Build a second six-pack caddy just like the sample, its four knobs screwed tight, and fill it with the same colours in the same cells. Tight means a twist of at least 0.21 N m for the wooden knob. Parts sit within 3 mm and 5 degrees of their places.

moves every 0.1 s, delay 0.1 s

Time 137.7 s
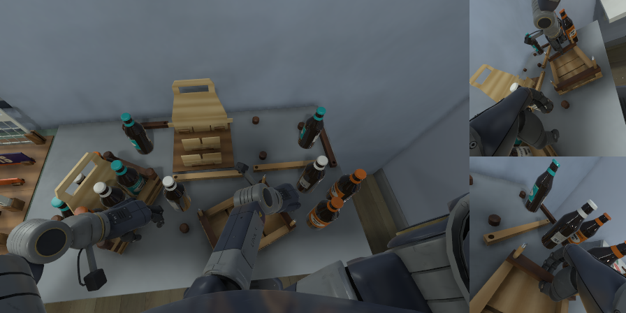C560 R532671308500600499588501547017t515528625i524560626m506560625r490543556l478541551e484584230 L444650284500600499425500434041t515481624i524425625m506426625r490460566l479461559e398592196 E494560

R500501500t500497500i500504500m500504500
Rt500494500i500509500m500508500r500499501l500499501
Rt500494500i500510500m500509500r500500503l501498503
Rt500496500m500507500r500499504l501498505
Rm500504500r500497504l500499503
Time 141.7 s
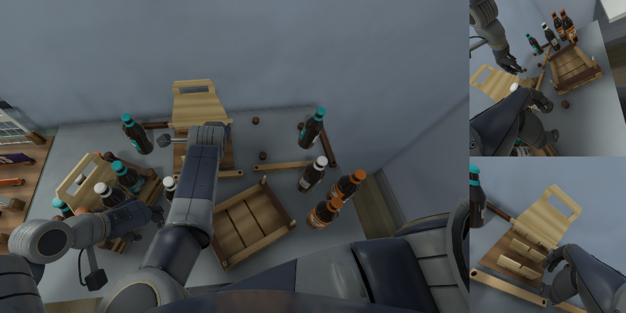C560 R480648344500600500498500600028t515525624i524568625m506568625r490540566l479539559e478575244 L444650284500600499425500434041t515481624i524425625m506426625r490460566l479461559e399592196 E494560

R488518511500492501500
R493520506
R498521501
R501513499e501506502
Re499500501
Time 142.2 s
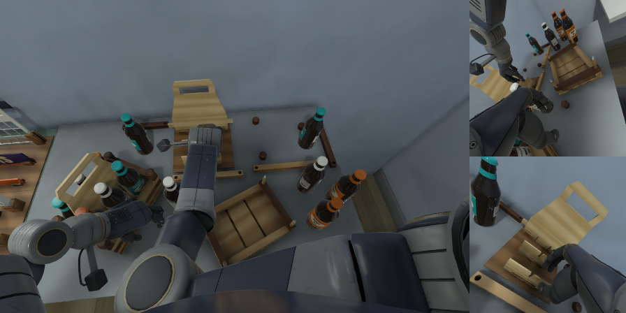C560 R477658347500600499491500600028t515525624i524568625m506568625r490540566l479539559e480580249 L444650283500600499425500434041t515481624i524425625m506426625r490460566l479461559e398592196 E494560

hold
R501499499
R501500499
R501502499
R500504499
R500505499
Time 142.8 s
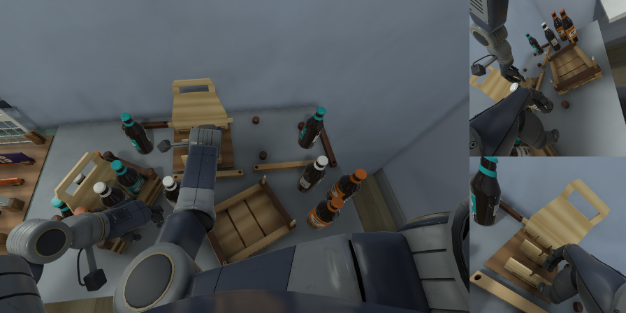C560 R477658347499600500491500600028t515525624i524568625m506568625r490540566l479539559e480580249 L444650284500600499425500434041t515481624i524425625m506426625r490460566l479461559e398592196 E494560

R501505499
R501505499501500500500
R501505499
R501506499
R501506499
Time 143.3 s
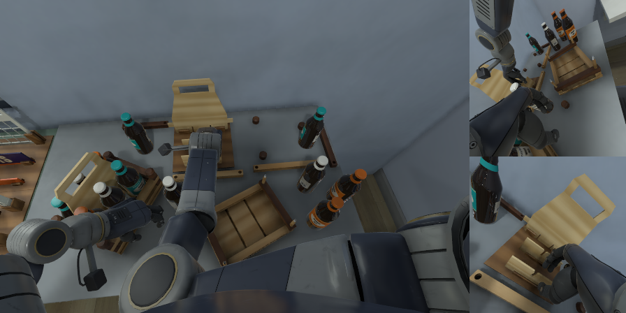C560 R476661347500600500491500600028t515525624i524568625m506568625r490540566l479539559e480582249 L444650284500600499425500434041t515481624i524425625m506426625r490460566l479461559e398592196 E494560

R500505500
R500505500
R501505499
R502505499
R501505500
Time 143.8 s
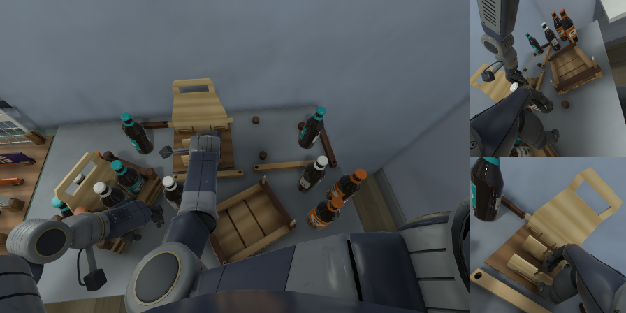C560 R476664347500600500491500600028t515525624i524568625m506568625r490540566l479539559e481584250 L444650284500600499425500434041t515481624i524425625m506426625r490460566l479461559e398592196 E494560

R501504500
R501503499
R501501499
hold
hold
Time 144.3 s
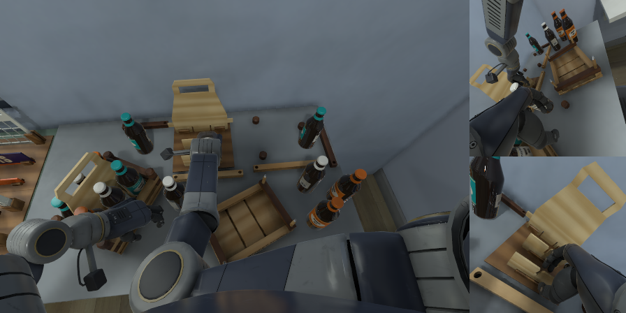C560 R476666348500600500491500600028t515525624i524568625m506568625r490540566l479539559e481585250 L444650284500600499425500434041t515481624i524425625m506426625r490460566l479461559e398592196 E494560

R501499499500500499500
Rt500501500i500498500m500497500
Rt500504500i500495500m500495500
Rm500495500
Ri500495500m500495500
